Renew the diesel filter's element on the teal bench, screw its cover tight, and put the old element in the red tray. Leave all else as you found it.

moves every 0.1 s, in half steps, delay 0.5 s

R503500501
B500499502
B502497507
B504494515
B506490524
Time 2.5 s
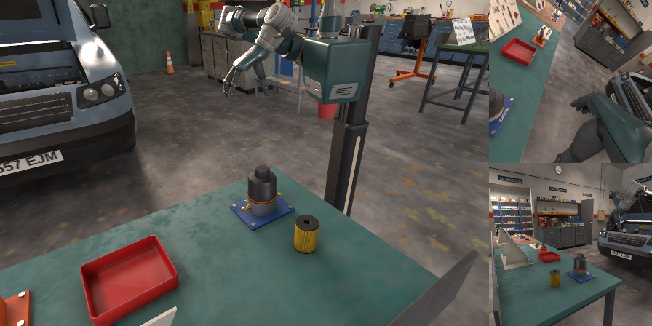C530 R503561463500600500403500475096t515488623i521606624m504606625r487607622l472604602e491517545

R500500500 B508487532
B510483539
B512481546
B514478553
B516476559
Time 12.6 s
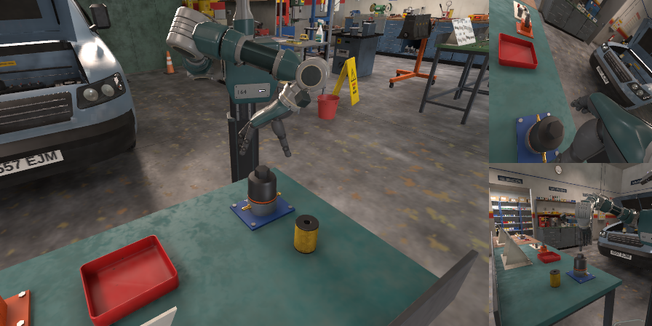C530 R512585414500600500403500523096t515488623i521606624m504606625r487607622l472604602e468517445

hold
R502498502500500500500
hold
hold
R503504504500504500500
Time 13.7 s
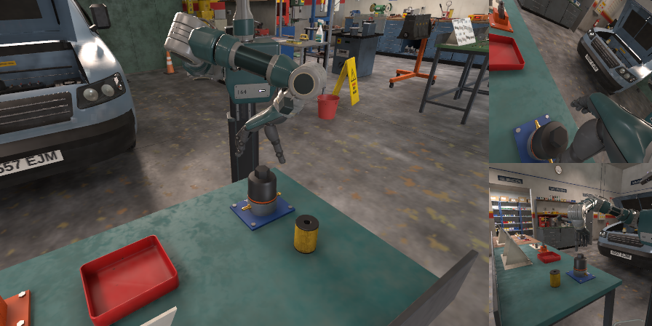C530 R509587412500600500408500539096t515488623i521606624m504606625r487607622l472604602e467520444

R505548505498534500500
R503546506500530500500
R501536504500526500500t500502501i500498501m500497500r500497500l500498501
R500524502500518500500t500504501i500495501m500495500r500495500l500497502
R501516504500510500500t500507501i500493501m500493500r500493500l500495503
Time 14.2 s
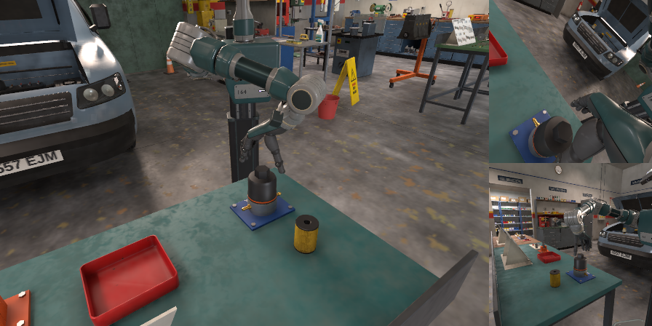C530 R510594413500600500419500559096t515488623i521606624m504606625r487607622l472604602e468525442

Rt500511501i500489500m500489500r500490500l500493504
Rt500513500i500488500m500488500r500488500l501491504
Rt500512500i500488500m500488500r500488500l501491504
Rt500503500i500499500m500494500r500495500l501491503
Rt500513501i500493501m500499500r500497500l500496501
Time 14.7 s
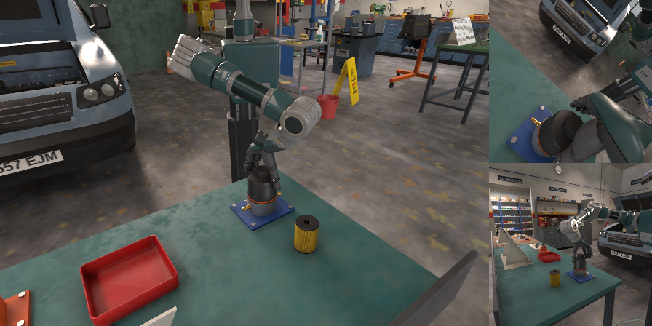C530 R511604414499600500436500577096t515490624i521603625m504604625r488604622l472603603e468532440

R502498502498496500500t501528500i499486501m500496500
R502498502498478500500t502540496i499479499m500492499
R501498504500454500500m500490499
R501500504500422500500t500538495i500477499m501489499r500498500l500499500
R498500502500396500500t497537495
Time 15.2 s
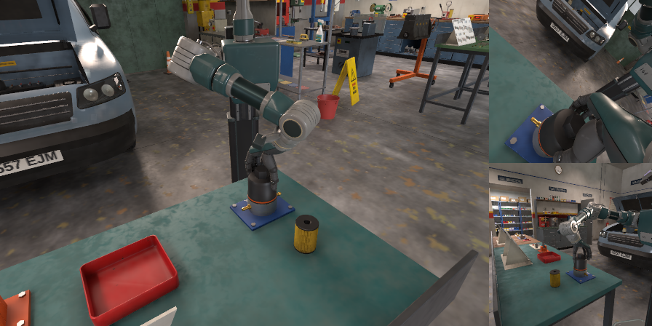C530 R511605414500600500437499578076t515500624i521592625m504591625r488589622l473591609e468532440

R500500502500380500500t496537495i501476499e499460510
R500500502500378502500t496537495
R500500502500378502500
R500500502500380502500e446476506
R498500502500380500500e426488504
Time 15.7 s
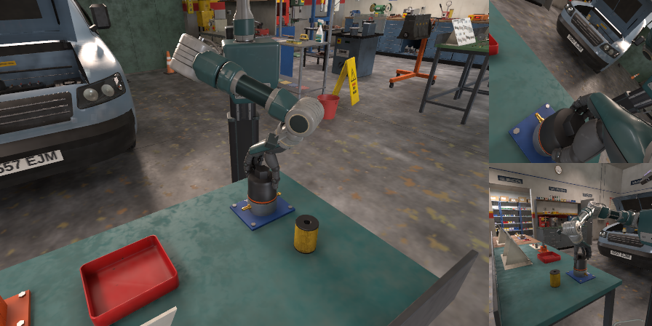C530 R511605414500600500418500557073t519504625i520592625m503591625r488588622l473589609e469530441

R498500502500380500500
R498500502500380500500t502537495i499477499
R498500502500380500500
R498500502500380500500
R498500500500380500500e393502529
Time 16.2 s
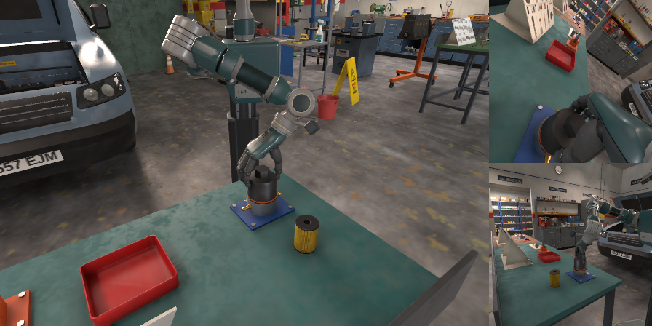C530 R511605414500600500409500458073t514504625i522592625m504592625r488586622l473588609e463521443

R498500500500386498500
R500500500502392498500
R500500500502408500500e451496523
R500502500500428500500
R500502502500442498500
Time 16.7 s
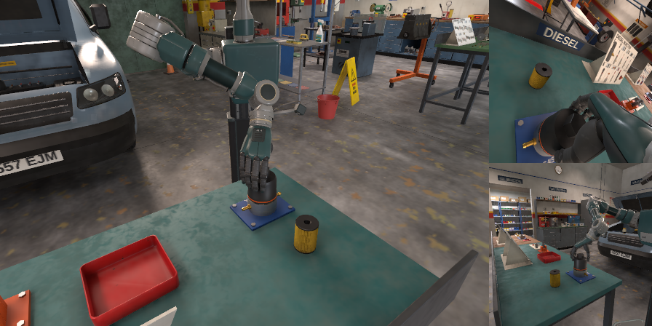C530 R511605414499600500490500400073t514504625i522592625m504592625r488586622l473588609e440518447

R500500500502446498500
R502500500502456500500
R502500500500474500500
Rt502537495
hold
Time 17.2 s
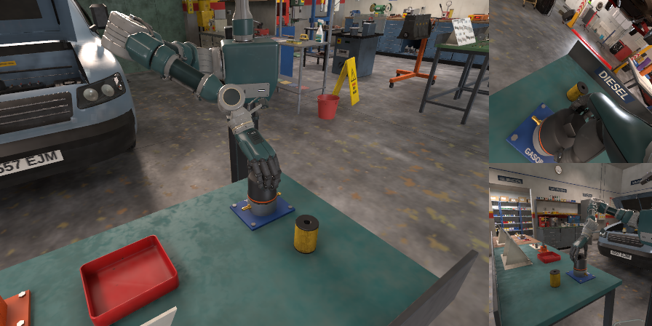C530 R511605414499600500569501428073t515504625i522592625m504592625r488586622l473588609e424517453

hold
Rt501523499i499486500m500493500e492514499
R502498502502504500500t500504500i500498500m500499500
R502498502502508500500t500499500i500501500m500501500r500501500l500501500e490514499
R502498502500516500500t500499500i500501500m500502500r500502500e494510499
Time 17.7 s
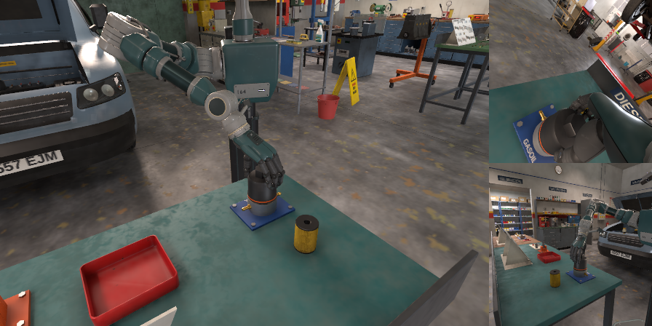C530 R511605414500600499588500452073t515504625i522592625m504592625r488586622l473588609e422518454

R503500504500534500500t500499500i500502500m500502500r500503500l500502500e493516497
R503500504500550500500t500499500i500503500m500503500r500504500l500503500e491530493
R503500504500560500500t500493500i499508500m500507500r500511500l500508497e494546487
R500500502498568500500t501488499i499511499m500512500r500514500l500511495
R502500502498584500500m500510500
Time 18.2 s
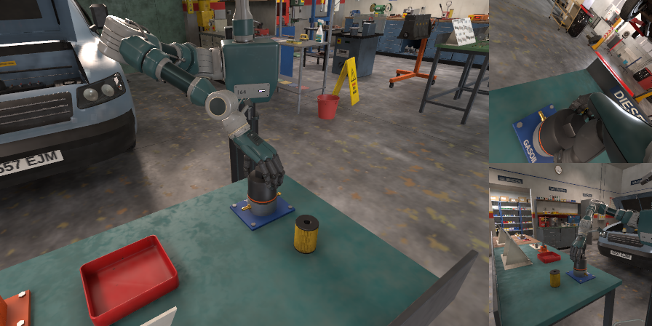C530 R511605414500600500586500449077t515501625i522593625m504593625r488587622l472589609e421520454

R504498501500600500500t500494498r500508500
R505498503500610500500r500505500l499506497
R502498502500616502500l499505497
R503500504500618502500t500499500
R503500504500618502500e603508473
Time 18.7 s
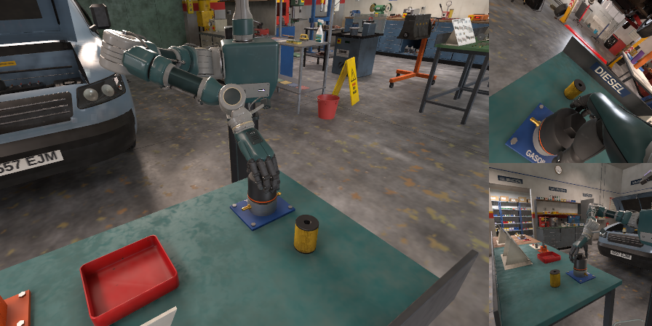C530 R510605414500600500553500415096t515492624i521604625m504603626r487600622l473596606e420527451

R503500504500618502500
R503500504500620502500
R503500504502620502500e581516490
R501502504502618502500e574502498
R503498504500618500500e565492503
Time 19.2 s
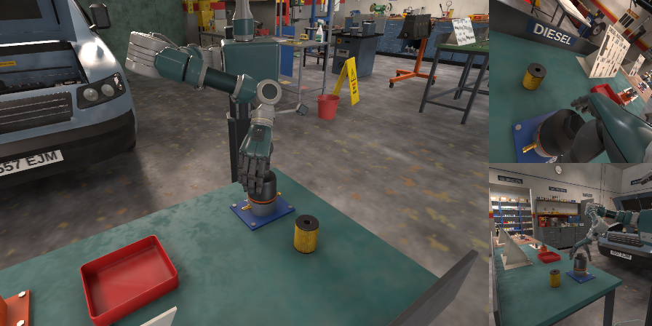C530 R511605414501600500460500408096t515488623i521606624m504606625r487607622l472602604e440528443

R503498504500618500500t500502501i500497501m500497500r500497500l499500500
R503498504500618500500t500504501i500498501m500499500r500496500
R501502504500610500500t500514503i500492502m500495500r500494500l500499501
R500502502500572500500t500503501i500494501r500497500l500496502
R502500502500530500500t500505500i500490500m500491500r500493500l500491504
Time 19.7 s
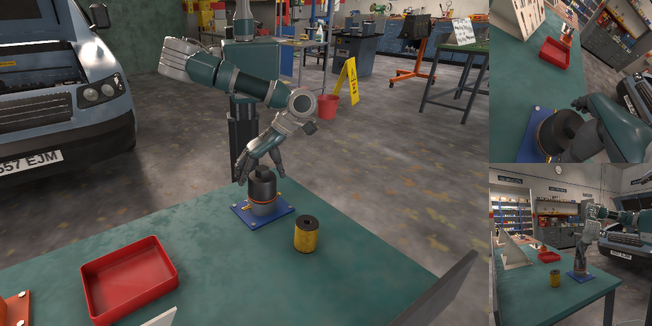C530 R511605414500600500401500486096t515488623i521606624m504606625r487607622l472601604e461531440

R503500504t500507499i500497499m500488500r500489500
R503500504500492500500t500509499i500508498m500488500r500489500l500491503
R502502502500452500500t500509499i500511498m500488500r500489500e508486503
R500500502500410500500t500507501i500496500m500499500r500498500l500502499
R503496504500384500500t500521501i500482501m501497500
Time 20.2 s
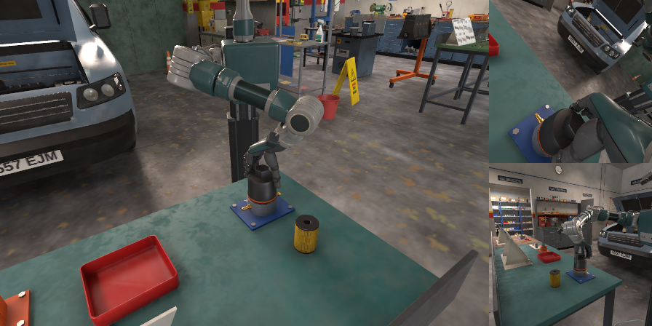C530 R511605414499600500423500564088t515496625i521596627m504601625r488601622l472598606e466536439

R501496504500380500500t501535498i500476501m501492500
R500496502500380500500t501536496i500482500m501490499
R500496502500380500500t501536495i499480500m500487499r500499500l500498501e453458511
R500496500498380500500
R500496500498380500500t502535495
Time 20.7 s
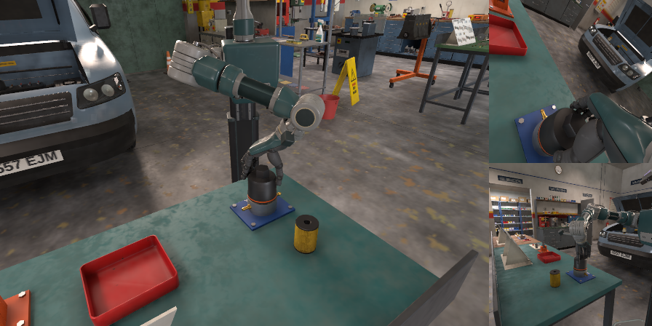C530 R511605414500600500405500530077t516502624i521596627m503592625r488588622l472589609e467534440

R500494500500380500500
R502494500500380500500
R502494500498380500500e399490528
R502494500498382500500
R502494500500384500500
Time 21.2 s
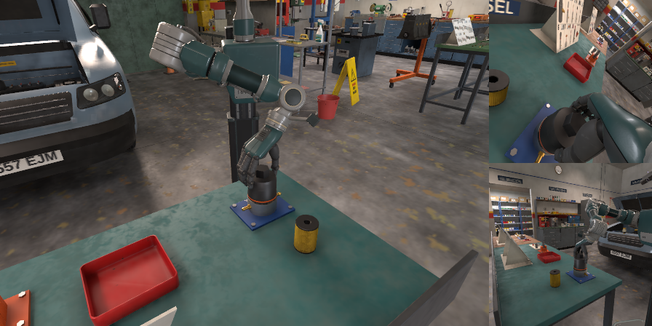C530 R511605414500600500427500432073t515505625i521593626m503592625r488589622l472590609e457524442

R504494501500386500500e424494535
R504494501500404498500
R504494501500424498500
R504494501502438498500
R506492501500444498500
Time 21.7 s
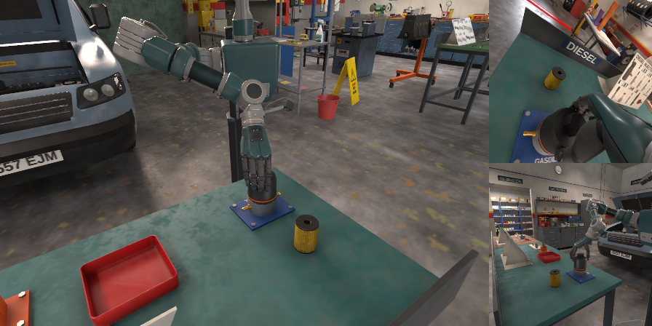C530 R511605414499600500521500402073t515505625i521593626m503592626r488588622l472590609e433521448

R506492501500460498500
hold
R507492503500496500500
hold
hold
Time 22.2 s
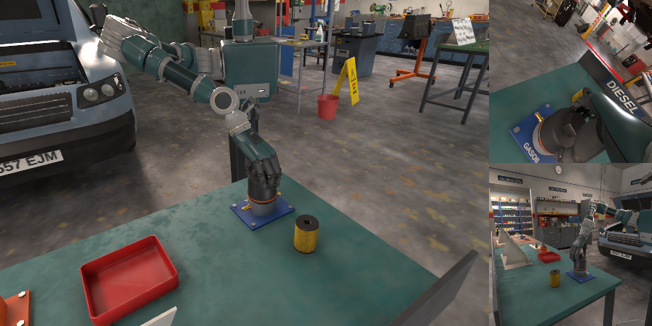C530 R510604414499600500581501441073t514505625i521593626m503592626r488588622l472590609e422520454

Rt502522499i499488501m501492500e496508499
R507490503500502500500t500504500i500498500m500499500e492512499
R507490505500508500500t500499500i500501500m500501500r500501500l500501500e492512499
R505492505500516500500t500499500i500502500m500502500r500502500l500502499e492508501
R503496508500536500500t501500500i500503500m500503500r500503500l500502499e495520497
R503502506502554502500t501500500i500503500m500503500r500504500l500503499e495538491
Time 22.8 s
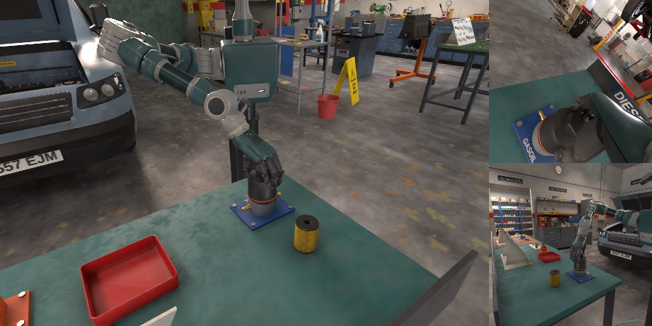C530 R510604414500600500588500452073t515505625i521593626m503592626r488588622l472590609e420521454

R503502504500566500500t501493500i500505500m500508500r500510500l499510496e498546486
R500502500500578500500t501486498i500507499m501512500r500514500l499514494
R500500500498592500500t500488498i500507498r500512500l500511495
R502500502498604502500i500505498m501506499r500508499l500507496
R505502503500612502500l500504498
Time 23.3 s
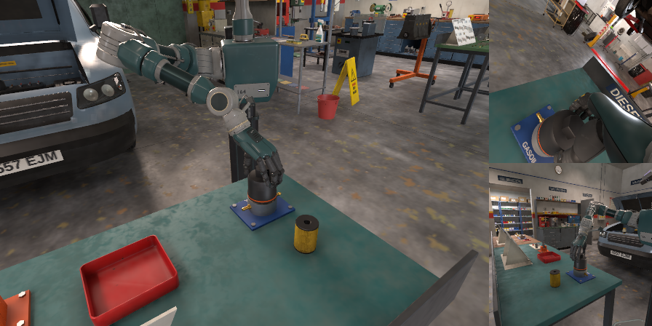C530 R511603414500600500582500442079t514501625i521595626m503593626r488590622l472589609e419524453

R502502502500618502500
R500502502500618502500
R501502504498618502500e601512474
R501502506500618502500e603500483
R503500506500620502500e598496490
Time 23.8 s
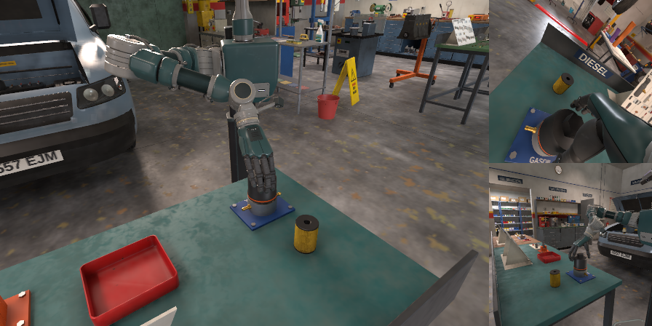C530 R511603414500600500524500403096t515488623i521604625m504606626r487605622l472602604e426530448

R503500504500620502500e584494496
R501500504502618502500e572500498
R501500504502618502500e559500502
R501500504500618500500t500504501i500496501m500495500r500495500l500497501
R502500502500618500500
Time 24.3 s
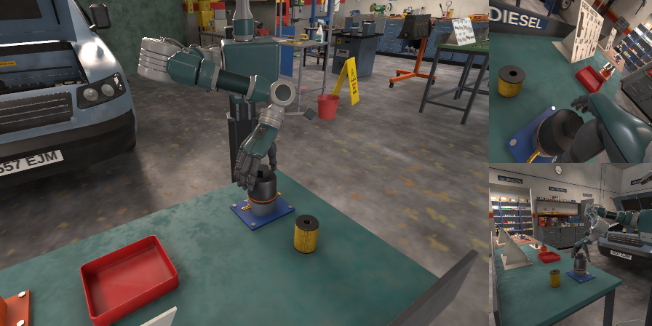C530 R511604414501600500430500428096t515488623i521605624m504607625r487607621l472604602e450531441

R500500502500600500500t500508501i500491501
R500500502500558500500t500512501i500488501m500493500r500493500l500496502e502514498
R501502504500520500500t500513500i500486500m500488500r500488500l500493503
Rt500512500i500488500m500488500r500487500l500489503
R500502502500482500500t500498500i501500500m500488500r500488500l500495502
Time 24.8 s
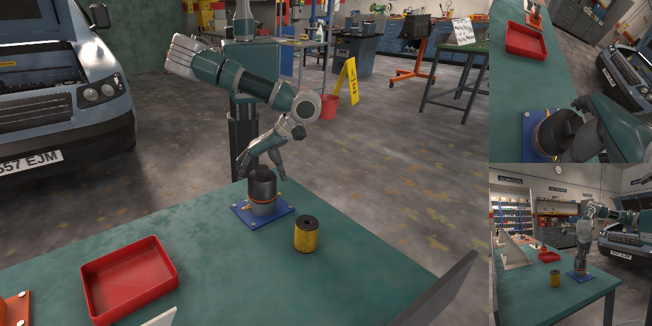C530 R511604414500600499403500523096t515488623i521605624m504606625r488606621l472603603e466531440

R500500502500440500500t500512501i500495501m500500501r500496500
R500498502500400500500t501528499i500487500m500499500
R502498502500382500500t502543495i499479499m500496499
R500498502500378500500t501541495i499479499m500493499
R499496504498378502500t501540494i499475498m500489499r500498500l500497500e461458510
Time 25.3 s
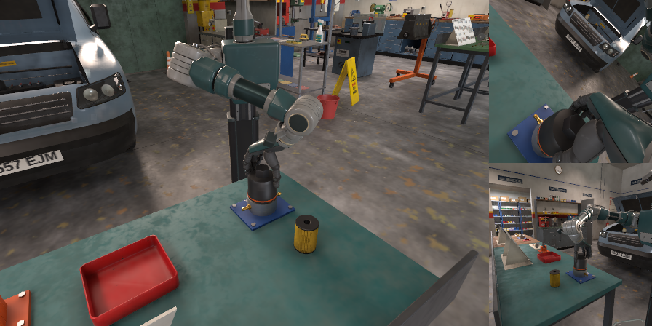C530 R511605414500600500424500565077t515500624i521591625m504592625r488592621l473591609e466535440

R499496504498378502500m501489499
R498496502500380500500l500498500
R498496502500380500500t500539494e422468517
R498496502500380500500
R500494502498378500500
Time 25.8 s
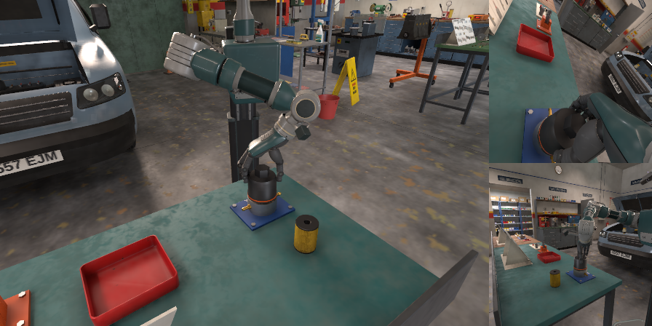C530 R511605414500600500400500493074t516503625i522592625m504592625r488588621l473590609e464529441

R500494502500378500500
R500494502500380500500e394504533
R501492504500382500500
R501492504500390498500e434486536
R503492504500410498500i498473498m501487499r500494500e463482525
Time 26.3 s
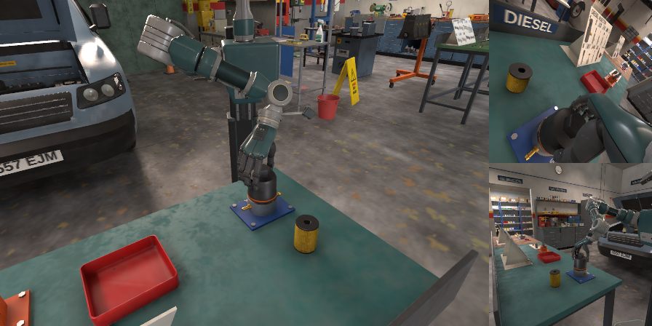C530 R511604414500600500456500410073t516504625i522592625m504592625r488586621l473587609e447520445

R503492504500430498500e482482517
R503492504500440498500e485494510
R503492504500446498500t503537494i498472498r501497500e480518503
R503492504500466498500
hold
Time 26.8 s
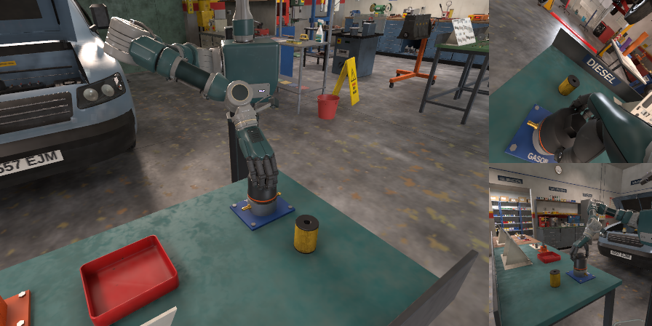C530 R511604414499600501553501415073t515505625i522593625m504593625r487586621l473587609e425520452

hold
R503492504500500500500t502536495i499475499m501488499
R503490504t501518500i499487501m500494500r500498500
R503490504500504500500t500499500i500501500m501500500r500501500e492512499
R503490504500508498500m500501500l500501500e492516499
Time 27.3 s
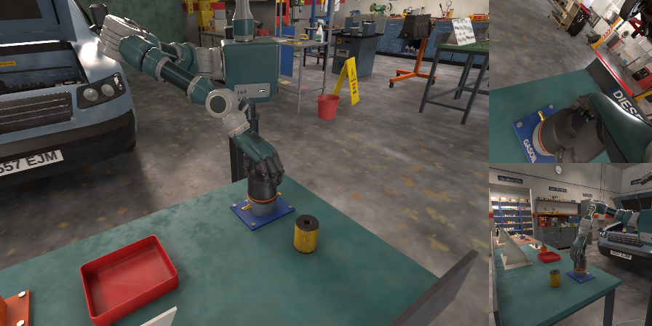C530 R510604414499600500587500451073t515504625i521593625m504592625r487585621l473587609e420520454

R503492504500516498500t500499500i500501500m500502500r500502500l500502500e494514499
R501496504500534500500t500499500i500502500m500502500r500502500l501501500e495518497
R502500502500552502500t500497500i500503500m500503500r500503500l501502500e495532491
R500502500500564500500t501490500i500508500m500509500r501511499l500511495e500546486
R502500500500574500500t501487499i499508500m500512500r501519499l500512495
